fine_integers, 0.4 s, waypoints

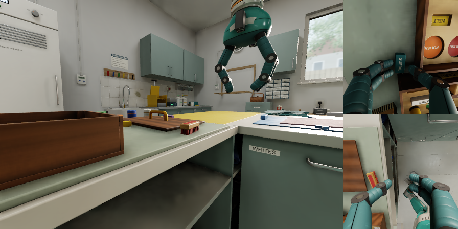R 455 -211 986, 0 0 -100, -77 -64 0, 37, tips 0 -28 146, 12 26 146, -12 26 146. L 387 407 911, 6 -10 -99, 52 -85 12, 32, tips 0 25 146, 12 -24 146, -12 -24 146. Base. Camera 183 -13 946, 99 -14 -9, -14 -99 0
45511,-21069,98650,-28446,13303,-74,3663,0,-2756,14572,1152,2640,14641,-1151,2595,14618,38692,40745,91085,29127,8196,450,3180,0,2503,14580,1151,-2418,14614,-1152,-2357,14606,0,0,0

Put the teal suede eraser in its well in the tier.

45479,-21098,98677,-28443,13285,-61,3645,0,-2741,14568,1152,2567,14631,-1152,2605,14612,38786,40718,90027,29161,8069,443,3207,0,2498,14586,1151,-2405,14620,-1152,-2343,14581,-3,11,2
